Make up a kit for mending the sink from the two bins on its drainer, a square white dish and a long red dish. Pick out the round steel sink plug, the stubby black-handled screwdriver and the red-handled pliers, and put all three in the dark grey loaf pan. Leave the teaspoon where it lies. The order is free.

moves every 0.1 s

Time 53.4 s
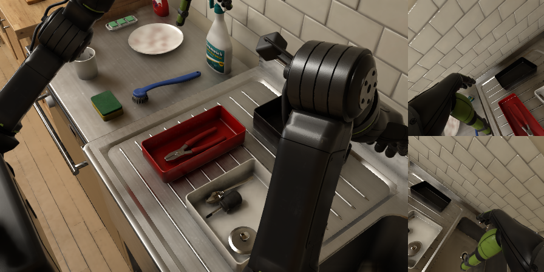C547 R547608341500600500583500556096t515488623i521606624m504606625r487607622l472604602e507619285 L499607441501600500417501444096t515512623i521394624m504394625r487393622l472396602e427615432

R498499500 L498499500
hold
Li501500500r500511501l500502501
Li502500500m501500500r500542494l502524507
Li502500500m502500500r502563467l506554496
Lr503551448l507561468
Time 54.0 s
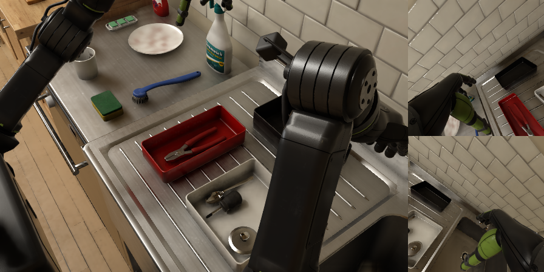C547 R547608341500600500583500556096t515488623i521606624m504606625r487607622l472604602e507619285 L499607441501600500417501444096t515512623i523395624m505394625r488450603l476437606e427615432

Ll505539455
Ll501511465
Ll500499484
Lt500499500i501501500m500501500r500499495l500499494
L500503494t500488501i501515501m500512500
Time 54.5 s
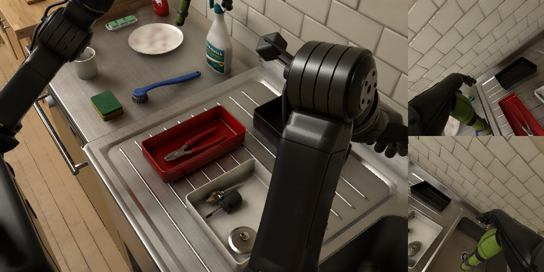C547 R547608341500600500583500556096t515488623i521606624m504606625r487607622l472604602e507619285 L499607441501600500417501444096t515511623i524396625m506395625r490460568l478461561e427615432

L502509484501501500500i500515501e500505504
L504515474501502500500t500486501i500513500m500512500e498504506
L506519466501503500500t500488500i500512500m500512500e497502505
L507523460502504500500t500487500i500512500m500512500e498499502
L508526456502504501500t500488500i500512500m500512500e498496498
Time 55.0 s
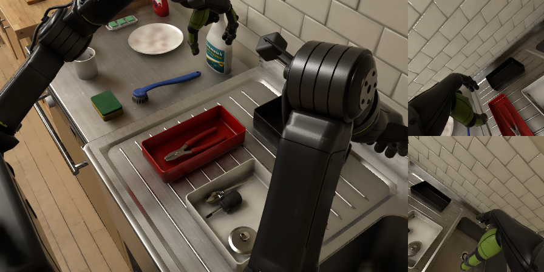C547 R547608341500600500583500556096t515488623i521606624m504606625r487607622l472604602e507619285 L503618424500600504414502448057t515490624i524420625m506416625r490460566l478461560e426616434

L508528455502505501500t500488500i500512500m500512500e500493494
L508528455503505500500t500490500i500505500m500512500e504496492
L508529455503505500500t500492500i500505500m500505500e511502490
L509530456503505500500t500498500m500504500e516507488
L509531457503506501500t500501500i500501500m500501500e518509486
